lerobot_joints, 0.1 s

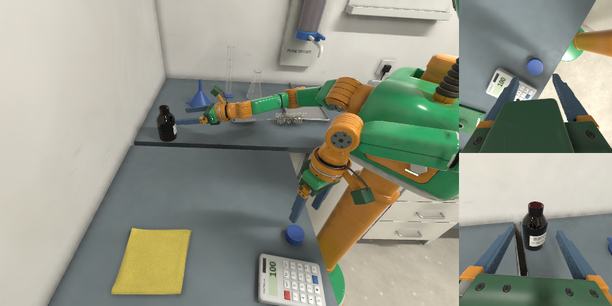R joints -46 47 47 103 -4 -44 -106, 279 -625 975, 48 -82 -30, -87 -50 -3, 80. L joints 113 -18 -106 67 -60 78 154, 318 -100 980, 0 0 -100, -97 25 0, 64. Torso joints 807. Camera 676 -35 1416, -56 -50 -66, -70 71 6
{"right_j1.pos": -46.3, "right_j2.pos": 47.5, "right_j3.pos": 46.6, "right_j4.pos": 103.0, "right_j5.pos": -4.3, "right_j6.pos": -43.7, "right_j7.pos": -105.8, "right_grip.pos": 100, "left_j1.pos": 112.9, "left_j2.pos": -17.6, "left_j3.pos": -106.3, "left_j4.pos": 67.0, "left_j5.pos": -60.2, "left_j6.pos": 78.3, "left_j7.pos": 153.7, "left_grip.pos": 80, "t1.pos": 807.2}

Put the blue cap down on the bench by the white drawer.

{"right_j1.pos": -49.9, "right_j2.pos": 44.8, "right_j3.pos": 52.2, "right_j4.pos": 111.4, "right_j5.pos": -0.9, "right_j6.pos": -48.4, "right_j7.pos": -109.7, "right_grip.pos": 100, "left_j1.pos": 113.8, "left_j2.pos": -17.9, "left_j3.pos": -105.4, "left_j4.pos": 65.6, "left_j5.pos": -59.4, "left_j6.pos": 79.9, "left_j7.pos": 153.0, "left_grip.pos": 80, "t1.pos": 806.2}
